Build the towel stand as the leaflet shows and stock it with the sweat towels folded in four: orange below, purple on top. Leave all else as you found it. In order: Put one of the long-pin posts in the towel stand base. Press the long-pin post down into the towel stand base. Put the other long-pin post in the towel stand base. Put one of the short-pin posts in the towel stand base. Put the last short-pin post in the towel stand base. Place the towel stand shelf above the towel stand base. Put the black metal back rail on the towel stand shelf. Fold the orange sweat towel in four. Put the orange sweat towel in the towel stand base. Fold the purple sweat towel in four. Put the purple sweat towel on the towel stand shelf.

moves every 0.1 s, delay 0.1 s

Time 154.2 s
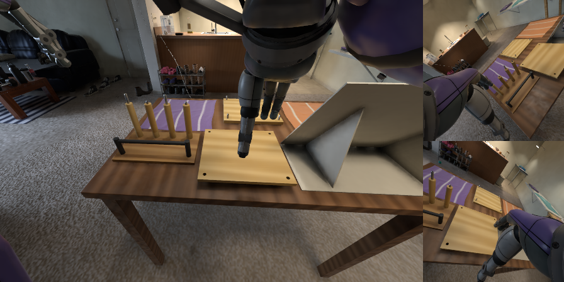C538 R514535304500600500541500591096t515488623i521606624m504606625r487607622e574510267 L420515319500600500459500409096t515512623i521394624m504394625r487393622e378529275 E524538

hold
E491499
E468495
E435491
E401486
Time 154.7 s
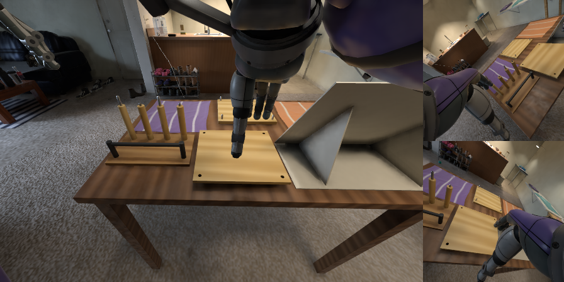C538 R509535305500600500535500594096t515488623i521606624m504606625r487607622e572510272 L415515314500600500465500406096t515512623i521394624m504394625r487393622e375530267 E520538

E373482
E359480
E359480
E373482
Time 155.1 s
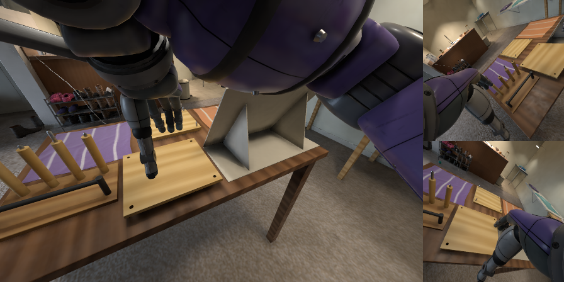C533 R464537299500600500476500597096t515488623i521606624m504606625r487607622e535512306 L382517252499600500524500403096t515512623i521394624m504394625r487393622e375531192 E486533

E400486
E436491
hold
hold
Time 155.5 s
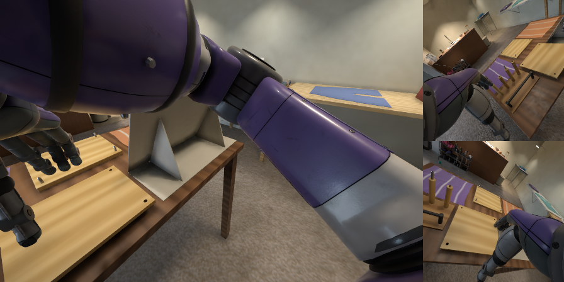C530 R443538284500600500446500584096t515488623i521606624m504606625r487607622e507513314 L380518213499600500554500416096t515512623i521394624m504394625r487393622e394532154 E466530

hold
hold
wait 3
E509500
E529501
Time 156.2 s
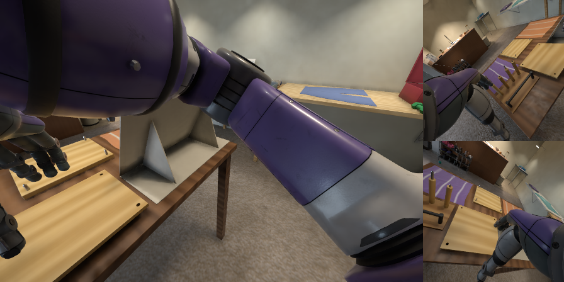C530 R442538283500600500444500583096t515488623i521606624m504606625r487607622e505513314 L381518210499600500556500417096t515512623i521394624m504394625r487393622e396532151 E465530

E557502
E587504
E615505
E638507
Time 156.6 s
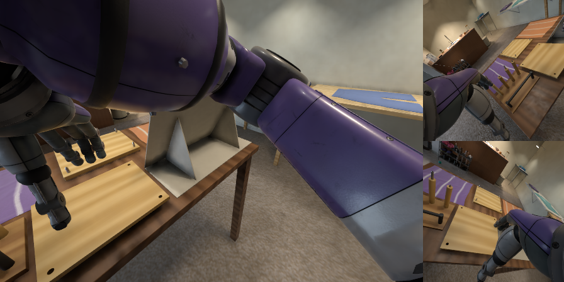C530 R457538294500600500466500594096t515488623i521606624m504606625r487607622e526513310 L380518239499600500534500406096t515512623i521394624m504394625r487393622e380532179 E479531

E655507
E666508
E670508
E668508
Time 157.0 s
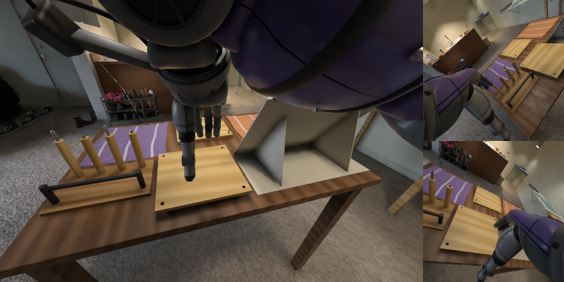C532 R498537306500600500521500598096t515488623i521606624m504606625r487607622e565512282 L403517300500600500479500402096t515512623i521394624m504394625r487393622e371532248 E512532

E659508
E640507
E617506
E590504
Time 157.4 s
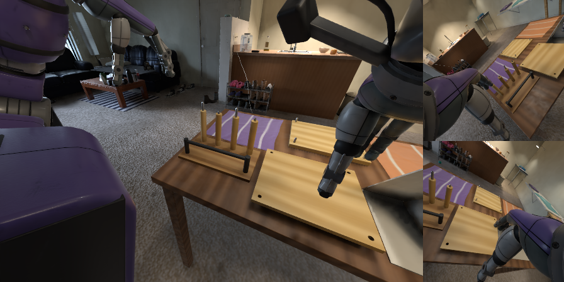C534 R546537287500600500579500562096t515488623i521606624m504606625r487607622e582511227 L470516343500600501421500438096t515512623i521394624m504394625r487393622e412531324 E551534

E559502
hold
hold
hold
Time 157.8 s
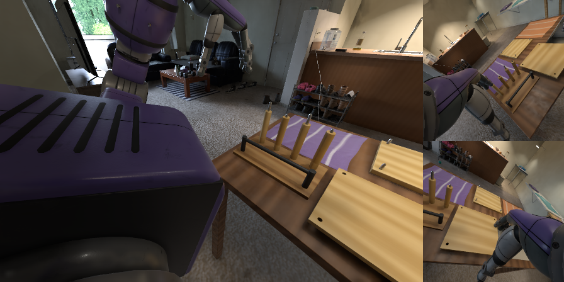C535 R562536269500600500594500534096t515488623i521606624m504606625r487607622e577511200 L507516346500600501406500466096t515512623i521394624m504394625r487393622e446531345 E569535

hold
hold
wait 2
E490501
E467502
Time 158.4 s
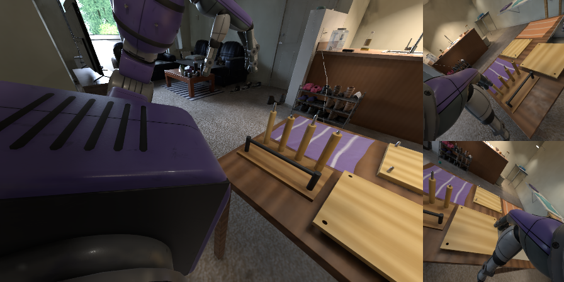C535 R562536268500600500594500533096t515488623i521606624m504606625r487607622e577511199 L508516346500600501406500467096t515512623i521394624m504394625r487393622e447531346 E570535

E434504
E401506
E376507
E363507
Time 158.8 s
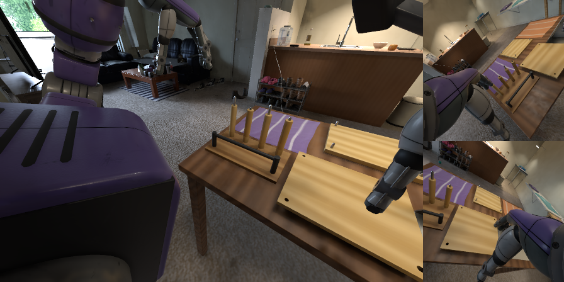C536 R549536285500600500581500558096t515488623i521606624m504606625r487607622e582511223 L475516345500600501419500442096t515512623i521394624m504394625r487393622e417530328 E554536

E365507
E383506
E413505
hold
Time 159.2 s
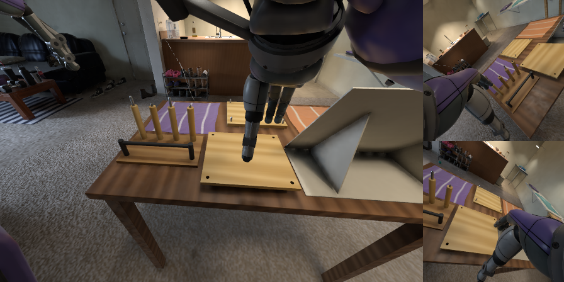C537 R512535305500600500539500592096t515488623i521606624m504606625r487607622e573510269 L418515316500600500461500408096t515512623i521394624m504394625r487393622e377530271 E522538

hold
hold
hold
hold
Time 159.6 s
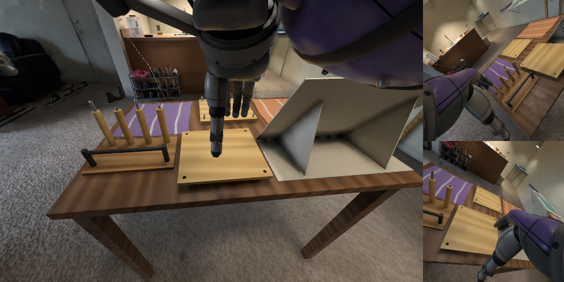C538 R503535306500600500527500596096t515488623i521606624m504606625r487607622e567510278 L408515306500600500473500404096t515512623i521394624m504394625r487393622e373529256 E515538

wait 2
B500500501
B500502507
B500505518
B501508531
B501511542
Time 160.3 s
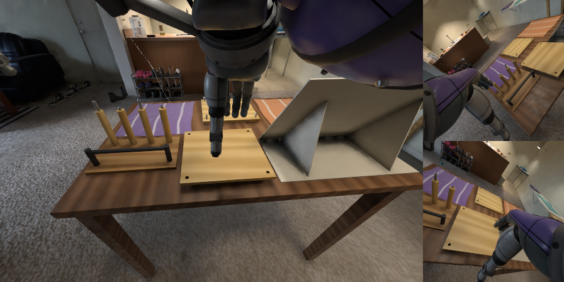C538 R502535306500600500527500596096t515488623i521606624m504606625r487607622e567510278 L408515306499600500473500404096t515512623i521394624m504394625r487393622e372529256 E515538

B501514552
B501516559
B501518568
B500519572
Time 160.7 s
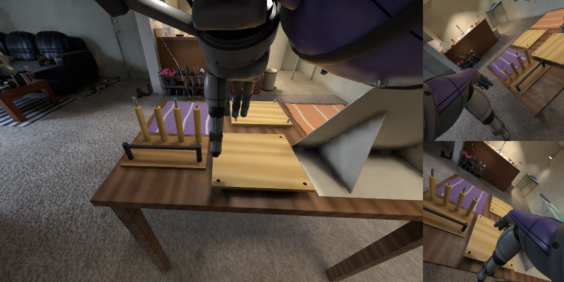C538 R502535306500600500527500596096t515488623i521606624m504606625r487607622e567510278 L408515306500600500473500404096t515512623i521394624m504394625r487393622e372529256 E515538

B500520576
B500521581
B501522582
B501521578
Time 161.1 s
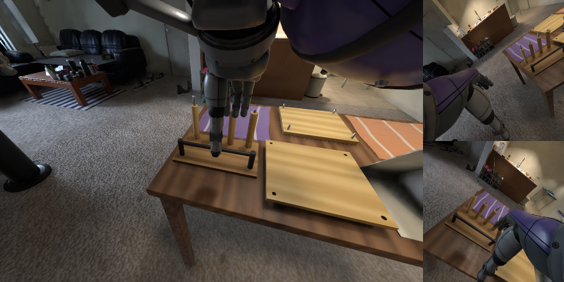C538 R502535306500600500527500596096t515488623i521606624m504606625r487607622e567510278 L408515306500600500473500404096t515512623i521394624m504394625r487393622e372530256 E515538

B501520574
B500519571
B500517566
B501515558
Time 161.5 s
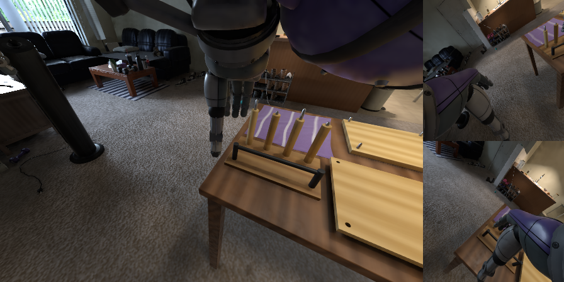C538 R502535306500600500527500596096t515488623i521606624m504606625r487607622e567510278 L408515306500600500473500404096t515512623i521394624m504394625r487393622e373530256 E515538

B501512548
B501509535
B500507524
B500504513
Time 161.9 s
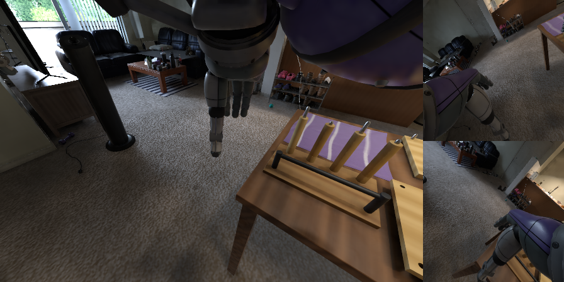C538 R503535306500600500527500596096t515488623i521606624m504606625r487607622e568510278 L408515306500600500473500404096t515512623i521394624m504394625r487393622e373530256 E515538

hold
hold
hold
hold
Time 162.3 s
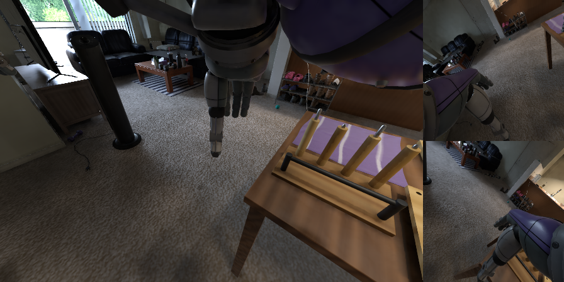C538 R502535306500600500527500596096t515488623i521606624m504606625r487607622e567510278 L408515306500600500473500404096t515512623i521394624m504394625r487393622e373530256 E515538

hold
hold
B501503499
B502506499
B504509498
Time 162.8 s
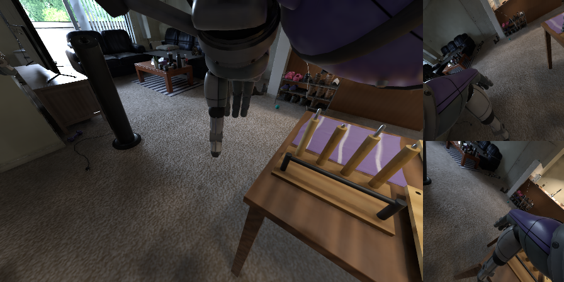C538 R502535306500600500527500596096t515488623i521606624m504606625r487607622e567510279 L408515306499600500473500404096t515512623i521394624m504394625r487393622e372530257 E515538

B505512498
B506514497
B507517496
B508520495
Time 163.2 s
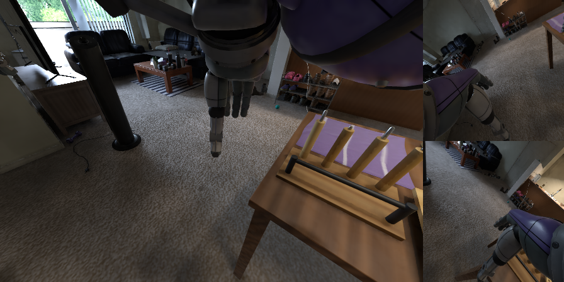C538 R502535306500600500527500596096t515488623i521606624m504606625r487607622e567510279 L408515306500600500473500404096t515512623i521394624m504394625r487393622e372529257 E515538

B509523495
B510525495
B511527494
B512529494
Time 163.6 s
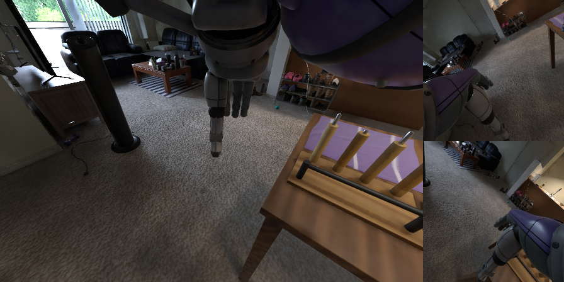C538 R502535306500600500527500596096t515488623i521606624m504606625r487607622e567510278 L408515306500600500473500404096t515512623i521394624m504394625r487393622e373529256 E515538

B513532493
B513534493
B514536492
B515537492
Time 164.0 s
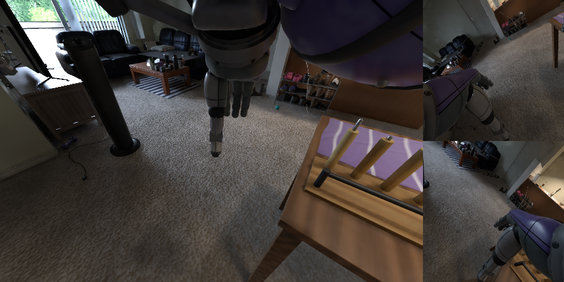C538 R502535306500600500527500596096t515488623i521606624m504606625r487607622e567510278 L408515306500600500473500404096t515512623i521394624m504394625r487393622e372529256 E515538

B515537492
B516539491
B516539491
B516540491
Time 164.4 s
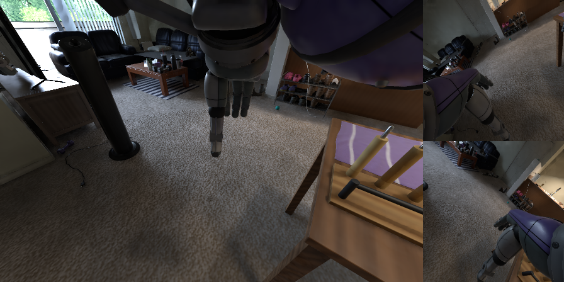C538 R502535306500600500527500596096t515488623i521606624m504606625r487607622e567510278 L408515306500600500473500404096t515512623i521394624m504394625r487393622e373529256 E515538

B516541492
B517541491
B517541491
B516540491
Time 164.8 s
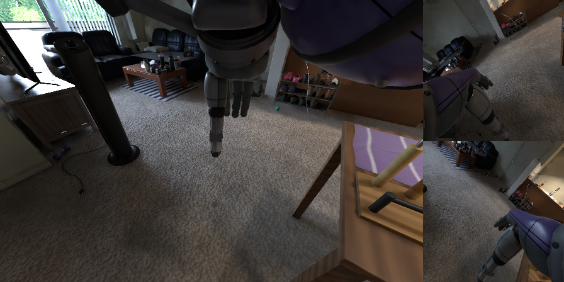C538 R503535306500600500527500596096t515488623i521606624m504606625r487607622e566510280 L408515306500600500473500404096t515512623i521394624m504394625r487393622e371529258 E515538

B516539492
B516539492
B515537492
B515537492
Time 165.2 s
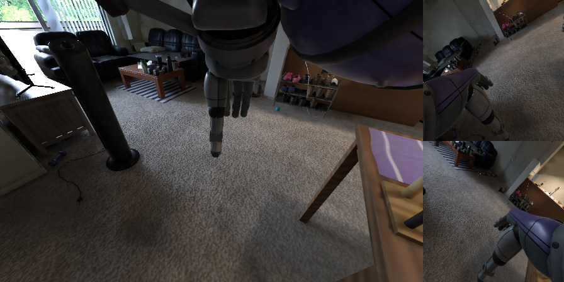C538 R503535306500600500527500596096t515488623i521606624m504606625r487607622e568510278 L408515306500600500473500404096t515512623i521394624m504394625r487393622e373529256 E515538

B514536492
B513534493
B513532493
B513530493
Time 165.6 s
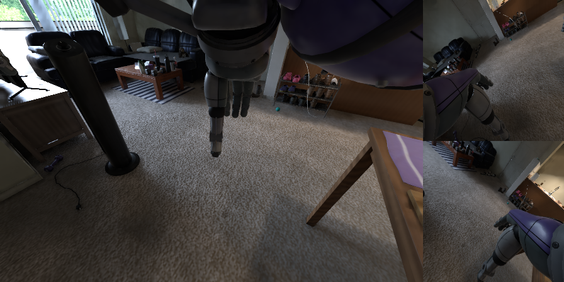C538 R503535306500600500527500596096t515488623i521606624m504606625r487607622e568510278 L408515306500600500473500404096t515512623i521394624m504394625r487393622e373529256 E515538

B512528494
B510526494
B509524495
B508521495
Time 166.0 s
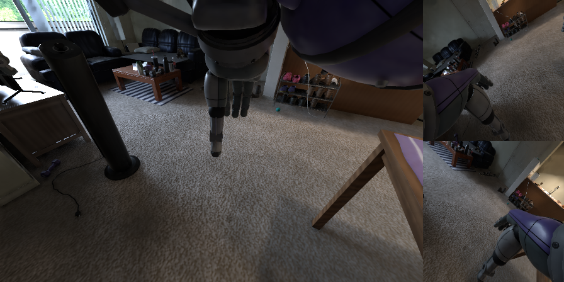C538 R502535306500600500527500596096t515488623i521606624m504606625r487607622e568510278 L408515306500600500473500404096t515512623i521394624m504394625r487393622e373529256 E515538

B507518496
B506515497
B505512498
B504509498
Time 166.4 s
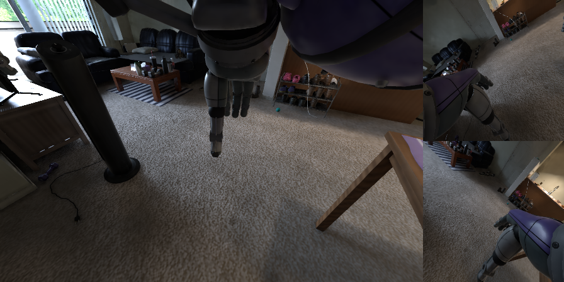C538 R503535306500600500527500596096t515488623i521606624m504606625r487607622e567510279 L408515306500600500473500404096t515512623i521394624m504394625r487393622e372529257 E515538

B503507498
hold
B502502499
B506504495
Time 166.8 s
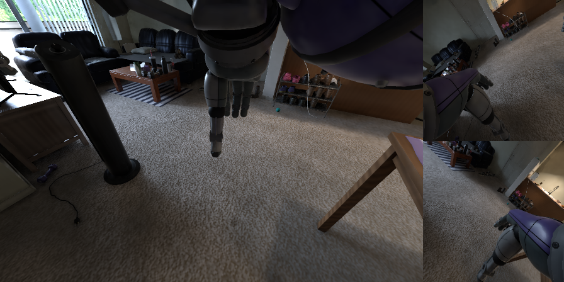C538 R503535306500600500527500596096t515488623i521606624m504606625r487607622e568510278 L408515306500600500473500404096t515512623i521394624m504394625r487393622e373529256 E515538

B514508489
B522512482
B530516477
B536521471
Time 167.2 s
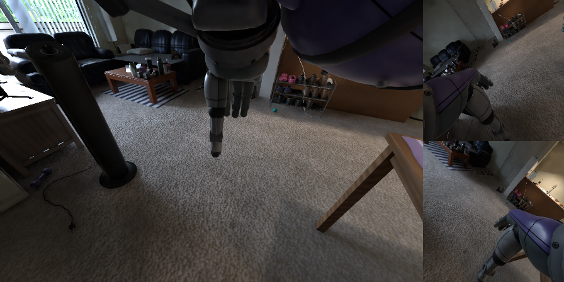C538 R503535306500600500527500596096t515488623i521606624m504606625r487607622e568510279 L408515306500600501473500404096t515512623i521394624m504394625r487393622e373530257 E515538

B542524466
B548526462
B554528458
B557530455
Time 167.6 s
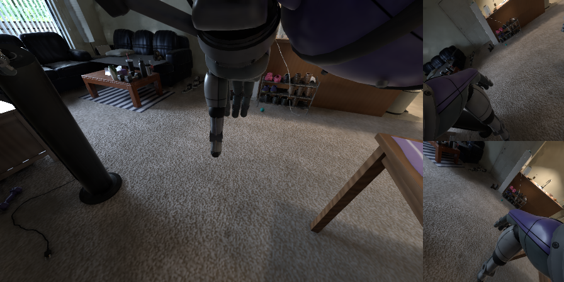C538 R503535306500600500527500596096t515488623i521606624m504606625r487607622e568510279 L408515306500600501473500404096t515512623i521394624m504394625r487393622e373530257 E515538

B560532452
B562533450
B564534449
B564534449
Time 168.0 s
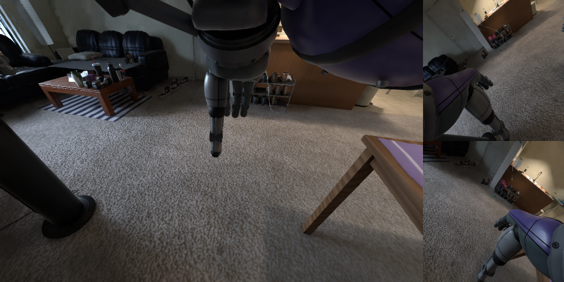C538 R503535306500600500527500596096t515488623i521606624m504606625r487607622e568510279 L408515306500600500473500404096t515512623i521394624m504394625r487393622e373530257 E515538

B564534449
B561533451
B558531454
B556530456
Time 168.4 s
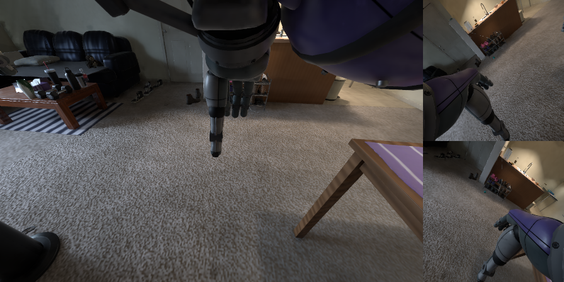C538 R503535306500600500527500596096t515488623i521606624m504606625r487607622e568510278 L408515306500600500473500404096t515512623i521394624m504394625r487393622e373529256 E515538

B551527460
B547525463
B541522467
B534519472
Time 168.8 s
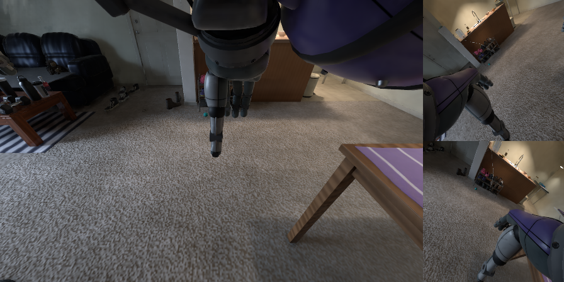C538 R503535306500600500527500596096t515488623i521606624m504606625r487607622e568510278 L408515306500600500473500404096t515512623i521394624m504394625r487393622e373529256 E515538

B526515478
B519511484
B513507490
hold
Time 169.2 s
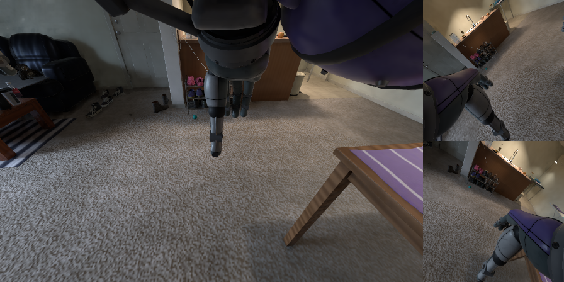C538 R502535306500600500527500596096t515488623i521606624m504606625r487607622e568510278 L408515306500600500473500404096t515512623i521394624m504394625r487393622e373529256 E515538

B503502498
B504504496
B508508492
B511511488
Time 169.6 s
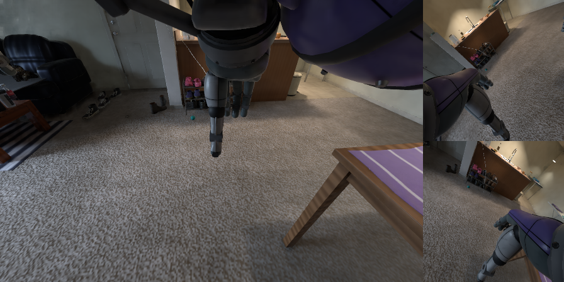C538 R502535306500600500527500596096t515488623i521606624m504606625r487607622e567510279 L408515306499600501473500404096t515512623i521394624m504394625r487393622e372530257 E515538

B515514485
B518516482
B521519479
B524521476
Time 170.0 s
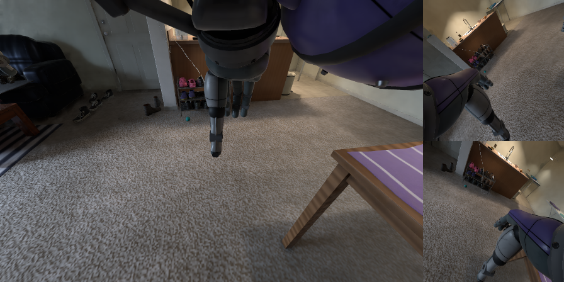C538 R503535306500600500527500596096t515488623i521606624m504606625r487607622e567510279 L408515306500600500473500404096t515512623i521394624m504394625r487393622e372529259 E515538

B527524473
B529526471
B532528469
B535530466
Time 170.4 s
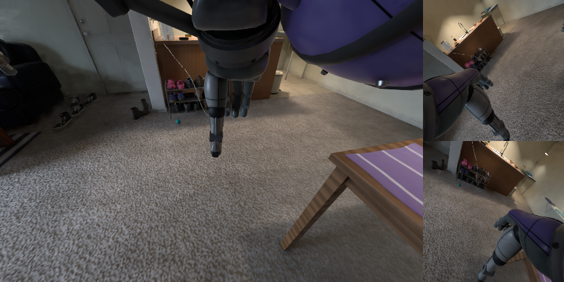C538 R503535306500600500527500596096t515488623i521606624m504606625r487607622e568510278 L408515306500600500473500404096t515512623i521394624m504394625r487393622e373529256 E515538

B536531464
B538533462
B540535460
B543537458
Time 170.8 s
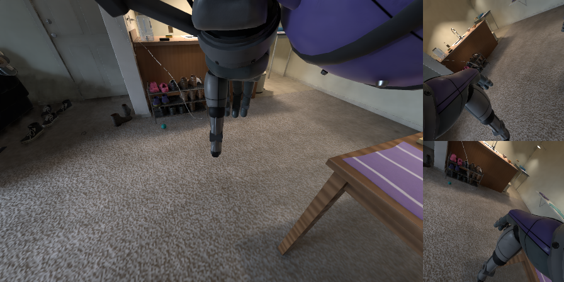C538 R503535306500600500527500596096t515488623i521606624m504606625r487607622e567510279 L408515306500600500473500404096t515512623i521394624m504394625r487393622e373529257 E515538

B543537458
B543537457
B545538455
B545538456
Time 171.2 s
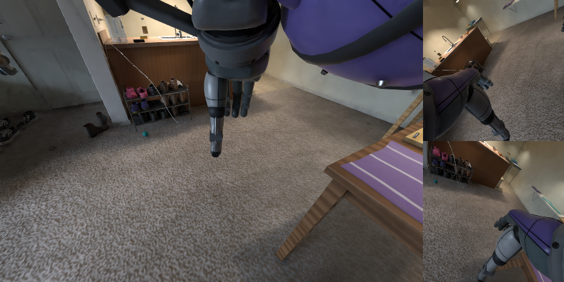C538 R503535306500600500527500596096t515488623i521606624m504606625r487607622e567510279 L408515306500600500473500404096t515512623i521394624m504394625r487393622e373529257 E515538

B546539455
B545539456
B545539455
B545538456
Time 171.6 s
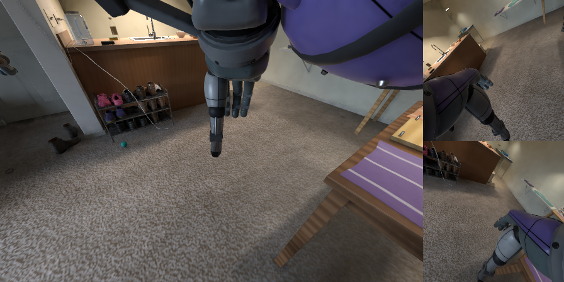C538 R503535306500600500527500596096t515488623i521606624m504606625r487607622e568510279 L408515306500600500473500404096t515512623i521394624m504394625r487393622e373529257 E515538

B544538457
B543537458
B541536459
B539533461
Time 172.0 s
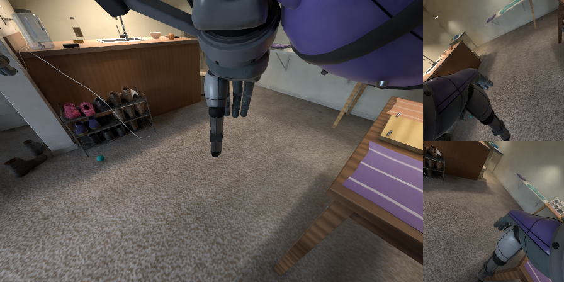C538 R503535306500600500527500596096t515488623i521606624m504606625r487607622e568510278 L408515306500600500473500404096t515512623i521394624m504394625r487393622e373529256 E515538

B537532463
B535530465
B533529468
B531528469
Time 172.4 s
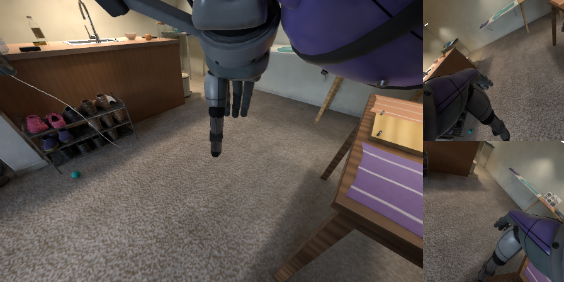C538 R503535306500600500527500596096t515488623i521606624m504606625r487607622e568510278 L408515306500600500473500404096t515512623i521394624m504394625r487393622e373529256 E515538

B528525472
B525522475
B522519478
B519517480
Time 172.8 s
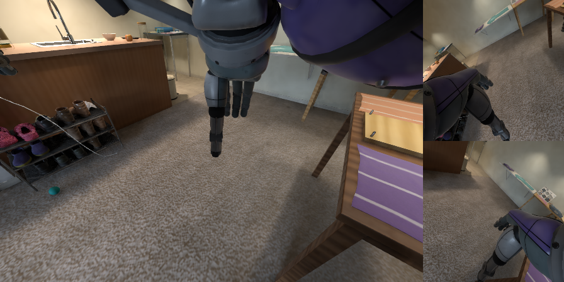C538 R503535306500600500527500596096t515488623i521606624m504606625r487607622e568510278 L408515306500600500473500404096t515512623i521394624m504394625r487393622e373529256 E515538

B516514484
B513512487
B509509490
B506506494
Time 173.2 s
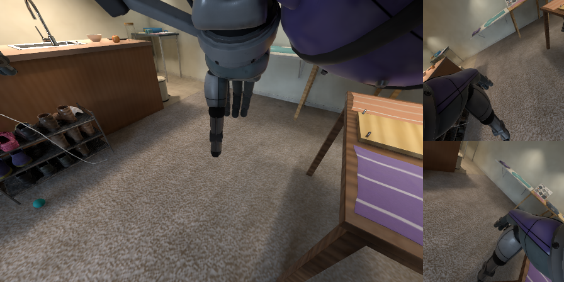C538 R502535306500600500527500596096t515488623i521606624m504606625r487607622e567510278 L408515306500600500473500404096t515512623i521394624m504394625r487393622e372529257 E515538

hold
B501501499
B501502497
B503505494
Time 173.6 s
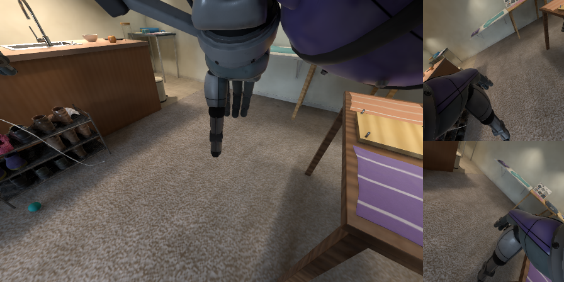C538 R503535306500600500527500596096t515488623i521606624m504606625r487607622e567510278 L408515306500600500473500404096t515512623i521394624m504394625r487393622e373529256 E515538

B505508491
B507511488
B508513486
B509515483
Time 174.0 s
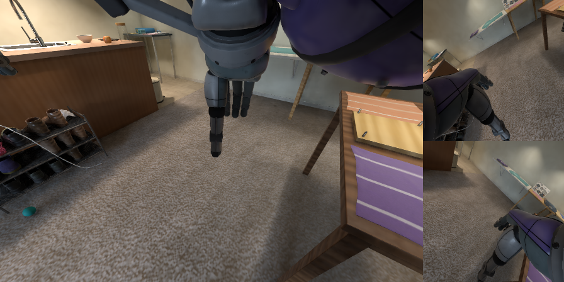C538 R502535306500600500527500596096t515488623i521606624m504606625r487607622e567510278 L408515306500600500473500404096t515512623i521394624m504394625r487393622e373530256 E515538

B511517481
B512519478
B513521476
B515524473
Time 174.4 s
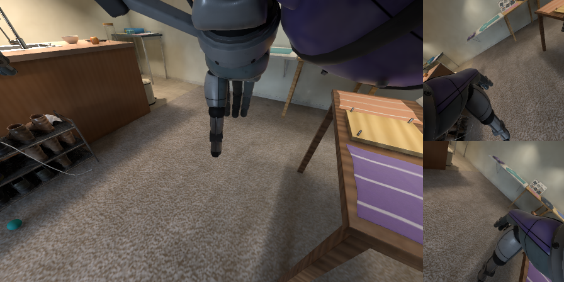C538 R502535306500600500527500596096t515488623i521606624m504606625r487607622e567510278 L408515306500600500473500404096t515512623i521394624m504394625r487393622e373529256 E515538

B516526471
B517527469
B518528468
B519530466
